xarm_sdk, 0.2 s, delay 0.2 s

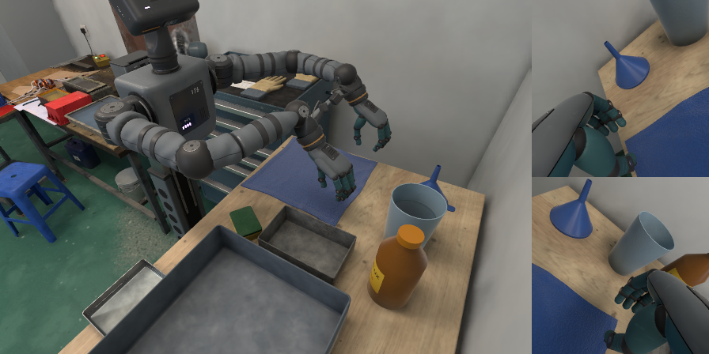R 541 61 94, 0 0 -100, 100 -2 0, 39, tips 15 20 124, 21 74 125, 4 74 125, -12 75 122, -27 77 109. L 546 298 91, 0 0 -100, -100 1 0, 39, tips 15 -20 124, 21 -74 125, 4 -74 125, -12 -75 122, -27 -77 109. Camera 741 -482 628, -46 60 -65, 82 57 -6
right.set_servo_cartesian([541.3, 61.2, 93.9, -179.8, 0.1, 89.0])
right.set_gripper_position(349)
right.move_thumb(15.0, 19.8, 124.2)
right.move_index(20.9, 74.1, 125.3)
right.move_middle(4.1, 74.4, 125.1)
right.move_ring(-12.4, 75.2, 121.8)
right.move_little(-27.4, 77.1, 109.2)
left.set_servo_cartesian([546.4, 297.7, 90.7, 179.7, -0.1, -90.6])
left.set_gripper_position(348)
left.move_thumb(15.1, -19.8, 124.1)
left.move_index(20.9, -74.1, 125.3)
left.move_middle(4.1, -74.2, 125.1)
left.move_ring(-12.4, -75.1, 121.7)
left.move_little(-27.3, -77.1, 109.2)

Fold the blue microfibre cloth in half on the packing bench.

right.set_servo_cartesian([541.9, 65.3, 89.5, -180.0, -0.1, 89.0])
right.set_gripper_position(353)
right.move_thumb(15.1, 19.6, 124.1)
right.move_index(20.9, 73.8, 125.3)
right.move_middle(4.1, 74.6, 125.1)
right.move_ring(-12.5, 75.0, 121.7)
right.move_little(-27.3, 76.9, 109.2)
left.set_servo_cartesian([548.0, 297.7, 87.8, 180.0, -0.1, -90.6])
left.set_gripper_position(351)
left.move_thumb(15.2, -19.6, 124.1)
left.move_index(20.9, -73.9, 125.3)
left.move_middle(4.1, -74.4, 125.1)
left.move_ring(-12.4, -74.9, 121.6)
left.move_little(-27.3, -76.9, 109.2)
